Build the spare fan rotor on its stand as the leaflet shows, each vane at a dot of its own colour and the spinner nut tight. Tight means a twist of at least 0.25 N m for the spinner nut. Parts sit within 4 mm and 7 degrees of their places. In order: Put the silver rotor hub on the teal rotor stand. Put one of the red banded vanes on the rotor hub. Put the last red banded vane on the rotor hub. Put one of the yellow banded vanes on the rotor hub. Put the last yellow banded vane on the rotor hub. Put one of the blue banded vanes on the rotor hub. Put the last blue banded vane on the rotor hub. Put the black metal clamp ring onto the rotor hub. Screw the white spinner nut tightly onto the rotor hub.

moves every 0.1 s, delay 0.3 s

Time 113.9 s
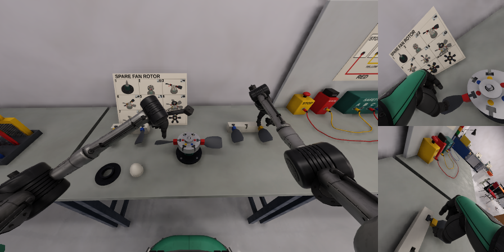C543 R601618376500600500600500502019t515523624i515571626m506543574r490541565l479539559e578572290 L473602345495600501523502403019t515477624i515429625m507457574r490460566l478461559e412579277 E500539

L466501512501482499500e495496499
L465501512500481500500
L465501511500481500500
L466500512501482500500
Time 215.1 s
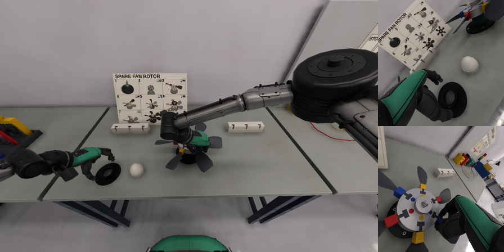C543 R509613328502600495586501551003t515534624i516560625m507545563r490543556l478542551e561528301 L412623314500600501467501405075t515498624i524408625m506408625r490459565l478461559e375542218 E500539

R500500500t500491500i500509500m500500502r500499502l500499501
Rt500490500i500509500m500499507r500498506l500499503
Rt500493501i500506501m499500507r500498504
Rm499500506r500497504l501499506
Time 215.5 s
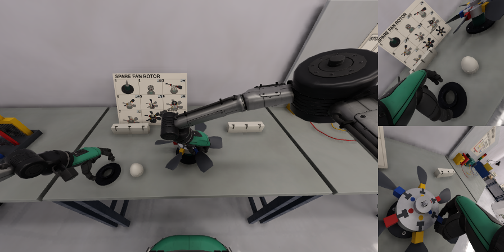C543 R509613328502600495586501551007t515532624i516562625m507545563r490543556l478542551e561527301 L412623314500600501467501405075t515498624i524408625m506408625r490459565l478461559e375542218 E500539

Rm499500505r500498504l501499503
Rm500500502l500500503
Rm500500502l500500502
Rm500500502r500500502
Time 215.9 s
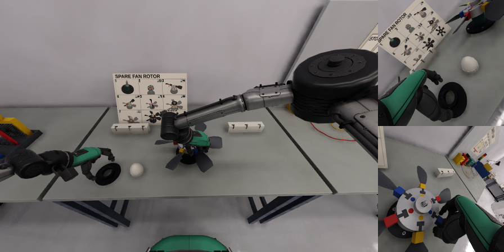C543 R509613328502600495586501551020t515523624i516571626m506544570r490541561l478540555e561528301 L412623314500600501467501405075t515498624i524408625m506408625r490459565l478461559e375542218 E500539

hold
R500496500
R501488500r500501501l501499501
R502480500
R504475500
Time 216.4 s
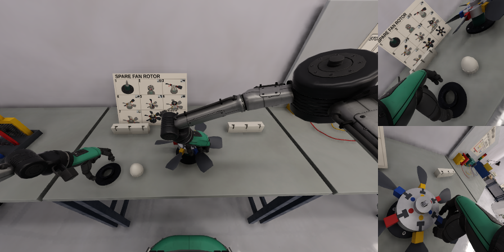C543 R509613328502600495586501551020t515523624i516571626m506544573r490539565l478540559e561528301 L412623314500600501467501405075t515498624i524408625m506408625r490459565l478461559e375542218 E500539

R508475501500496500500
R512481501500489500500
R517489502500484501500
R521495503500482501500e529488491
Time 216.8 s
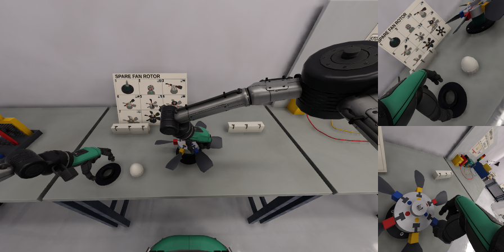C543 R510606328502600495586501551020t515523624i516571626m506544574r490540566l479539560e564524301 L412623314500600501467501405075t515498624i524408625m506408625r490459565l478461559e375542218 E500539

R524498503500481501500
R524499503500481500500
R523500502501482501500
R523500503501482501500
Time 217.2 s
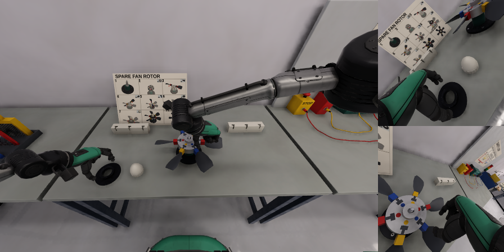C543 R517600329502600496574502567020t515523624i516571626m506544574r490540566l479539560e574519298 L412623314500600501467501405075t515498624i524408625m506408625r490459565l478461559e375542218 E500539

R524499503501481501500
R524499503500481501500e533496479
R524499503500482501500
R524499503501482501500
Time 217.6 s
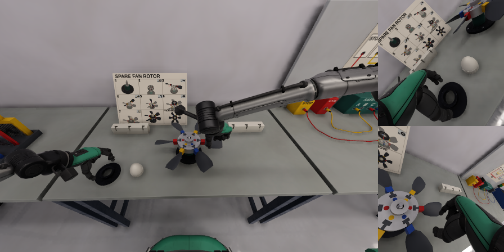C543 R527600330502600497554502584020t515523624i516571626m506544574r490540566l479539560e588517292 L412623314500600501467501405075t515498624i524408625m506408625r490459565l478461559e375542218 E500539

R524500503501481501500e538515472
R523500502501481501500e537520470
R524500502500482501500e534521468
R524500503500482501500e530518467
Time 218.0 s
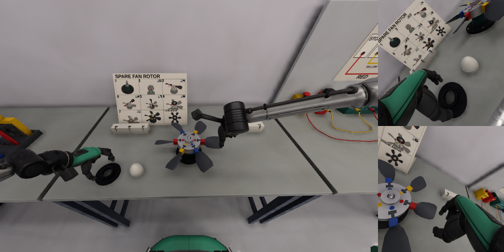C543 R537600332501600498529502596020t515523624i516571626m506544574r490540566l479539560e603516283 L412623314500600501467501405075t515498624i524408625m506408625r490459565l478461559e375542218 E500539

R524500503500481501500e527517466
R523500503501481501500e522515467
R524502503501481501500e518516470
R524504503501481500500
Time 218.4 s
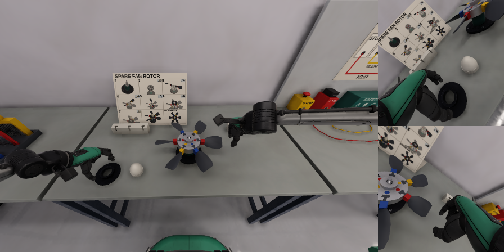C543 R546600333501600498503502600020t515523624i516571626m506544574r490540566l479539560e617524270 L412623313500600501467501405075t515498624i524408625m506408625r490459565l478461559e375542218 E500539

R525505504501482500500
R524509503500482500500
R525512503500481500500
R525514502500481500500
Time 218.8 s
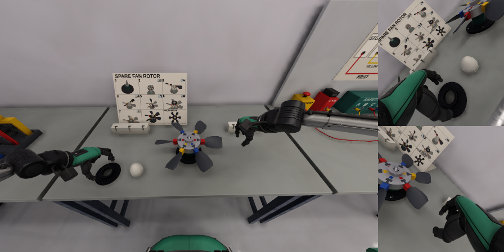C543 R556601335500600499475501597020t515523624i516571626m506544574r490540566l479539560e625530258 L412623314500600501467501405075t515498624i524408625m506408625r490459565l478461559e375542218 E500539

R525514503500481500500
R525513503500481500500
R523512504500483500500
R518510503500486500500
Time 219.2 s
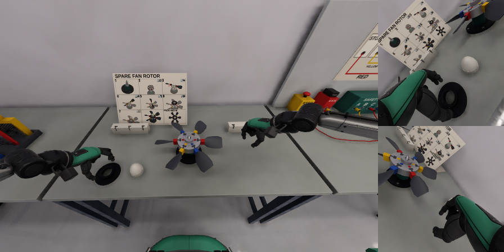C543 R566605336500600500451500587020t515523624i516571626m506544574r490540566l479539560e628533251 L412623314500600501467501405075t515498624i524408625m506408625r490459565l478461559e375542218 E500539

R512506502500491500500
R505502500500495500500
hold
hold
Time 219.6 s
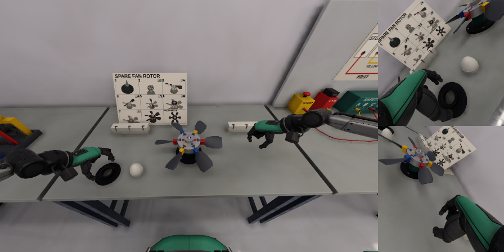C543 R575610338500600499432500573020t515523624i516571626m506544574r490540566l479539560e628535251 L412623314500600501467501405075t515498624i524408625m506408625r490459565l478461559e375542218 E500539

R500500500
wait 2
L500500500
L500502500
L500504500
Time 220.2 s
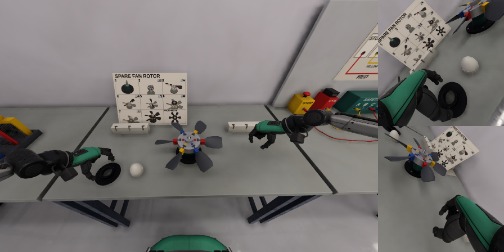C543 R577611338500600499429500570020t515523624i516571626m506544574r490540566l479539560e628535251 L412623314500600501467501405075t515498624i524408625m506408625r490459565l478461559e375542218 E500539

L500506500
L500506500
L500505500
L500505500
L500506499
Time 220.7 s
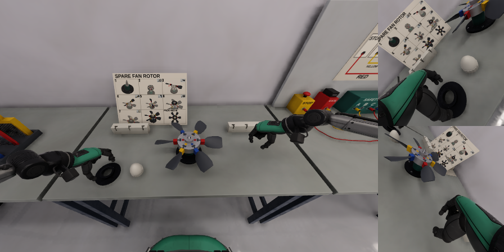C543 R577611338500600499429500570020t515523624i516571626m506544574r490540566l479539560e628535251 L412624314500600501467501405075t515498624i524408625m506408625r490459565l478461559e375542219 E500539

L500506499
L500505500
L500505500
L500506500e499496506
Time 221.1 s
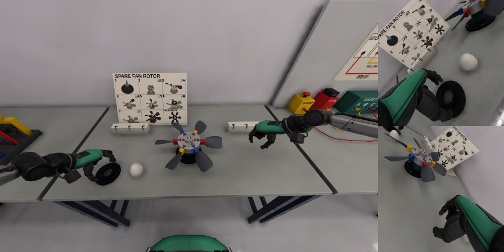C543 R577611338500600499429500570020t515523624i516571626m506544574r490540566l479539560e628535251 L412627314500600501467501405075t515498624i524408625m506408625r490459565l478461559e374542220 E500539

L500506500
L500506500
L499507500
L500505500
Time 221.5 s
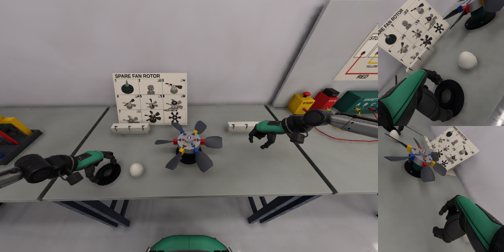C543 R577611338500600499429501570020t515523624i516571626m506544574r490540566l479539560e628535251 L412629313500600501467501405075t515498624i524408625m506408625r490459565l478461559e374541222 E500539

L500504500500500501500
hold
L500501500
hold
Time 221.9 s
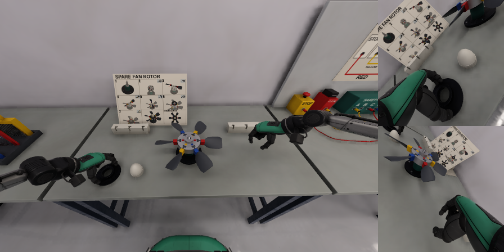C543 R577612338500600499429501570020t515523624i516571626m506544574r490540566l479539560e628535251 L412632314500600501467501405075t515498624i524408625m506408625r490459565l478461559e374541224 E500539

hold
Lt500496500i500502500m500503500
Lt500494500i500505500m500505500
hold
Lt500495500i500505500m500505500
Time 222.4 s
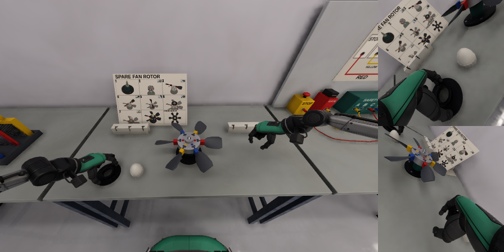C543 R577612338500600499429500570020t515523624i516571626m506544574r490540566l479539560e628535251 L412633314499600501467501405075t515498624i524408625m506408625r490459565l478461559e374541224 E500539

Lt500495500i500505500m500505500
Lt500495500i500505500m500505500
Lt500495500i500505500m500505500
Lt500496500i500505500m500505500
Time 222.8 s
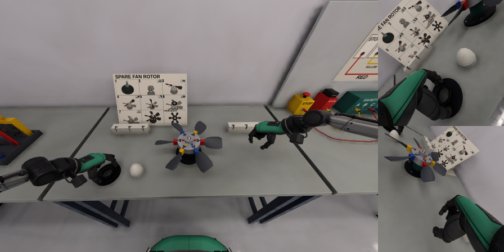C543 R577612338500600499429500570020t515523624i516571626m506544574r490540566l479539560e628535251 L412633314499600501467501405063t515491624i524414625m506413625r490459565l478461559e374541224 E500539

Lt500496500i500505500m500505500
Li500505500m500505500
Li500502500m500501500
Lt500489499i500505499m500504499r500500499l501499499
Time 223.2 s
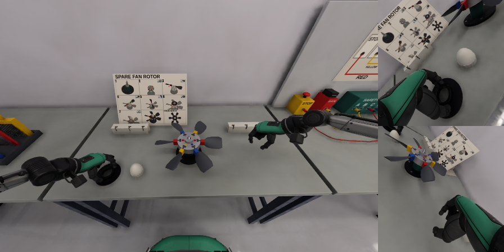C543 R577612338500600499429500570020t515523624i516571626m506544574r490540566l479539560e628535251 L412633314499600501467500405052t515487624i524420625m506419625r490459565l478461559e374541224 E500539

Lt501480497i499508499m500508498r500500497l501500497
Lt501478496i499510499m500510498
Lt501477496i499512499m500511498r500500497l501500497
Lr500500497l501500498
Li499512498l500499498
Lr500500497l500500498
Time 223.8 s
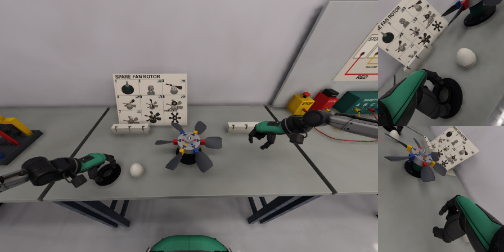C543 R577612338500600499429500570020t515523624i516571626m506544574r490540566l479539560e628535251 L412633314499600501467500405048t515484624i524421625m506421625r490459563l479461556e374541224 E500539

hold
Lr499499497l500499498
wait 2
L500501500r500499498l500499499
hold
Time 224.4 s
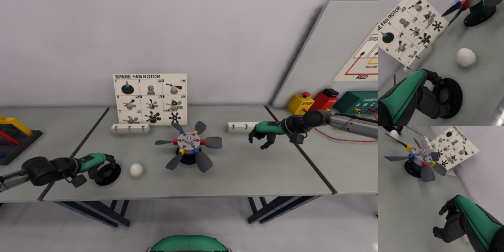C543 R577612338500600499429500570020t515523624i516571626m506544574r490540566l479539560e628535251 L412633314499600501467500405048t515485624i524422625m506421625r491459559l479461553e374541224 E500539

hold
L500494500
L500486500
L501475501
L502468501
L505467502
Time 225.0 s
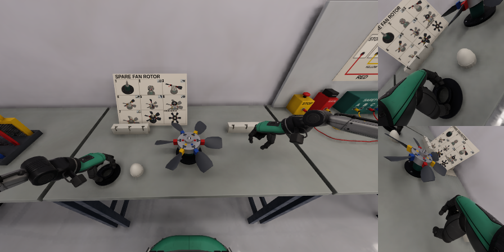C543 R577612338500600499429501570020t515523624i516571626m506544574r490540566l479539560e628535251 L412631314499600500468500405048t515485624i524422625m506421625r490458556l478459551e374541224 E500539

L510470503
L516474505500499499500
L521477506499498499500
L525479507499498500500
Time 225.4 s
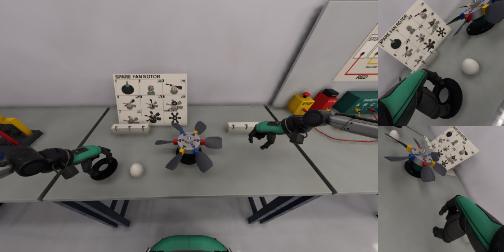C542 R577612338500600499429500570020t515523624i516571626m506544574r490540566l479539560e628535251 L414619314499600501467501405048t515485624i524422625m506421625r490458556l478459551e375541219 E500539

L527479507500498500500t503477495r500499500
L528480508500497500500
L528480508500497500500
L528481508500498500500
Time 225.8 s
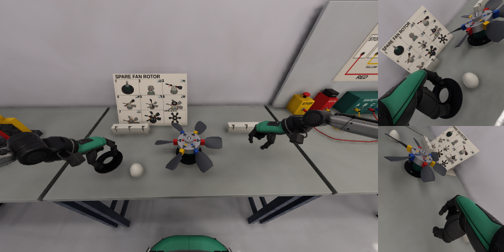C543 R577612338500600499429501570020t515523624i516571626m506544574r490540566l479539560e628535251 L422610317500600500470500405048t515485624i524422625m506421625r490458556l478459551e374540222 E500539

L528481509500498500500
L529484509500498500500
L529487509500498500500
L530492509500498500500
